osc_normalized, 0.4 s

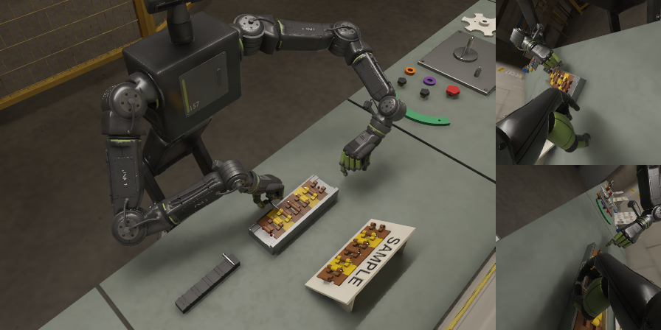R 361 -4 33, 26 0 -97, 1 100 0, 0, tips 18 37 105, 19 56 107, 6 45 62, -10 42 56, -22 42 51. L 468 271 50, 23 -11 -97, 43 90 0, 32, tips 15 -14 124, 15 -79 125, 7 -43 74, -10 -40 66, -21 -40 59. Base. Camera 872 -555 1066, -49 45 -75, 70 72 -3

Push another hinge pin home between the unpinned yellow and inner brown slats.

[0.083, -0.003, -0.002, 0.000, 0.000, 0.000, 0.99, 0.000, 0.000, 0.000, 0.000, 0.000, 0.000, 0.000, 0.000, 0.000, 0.000, 0.000, 0.000, 0.000, 0.000, 0.000, 0.000, 0.000, 0.000, 0.000, 0.000, 0.000, 0.32, 0.000, 0.000, 0.000, 0.000, 0.000, 0.000, 0.000, 0.000, 0.000, 0.000, 0.000, 0.000, 0.000, 0.000, 0.000, 0.000, 0.000, 0.000]
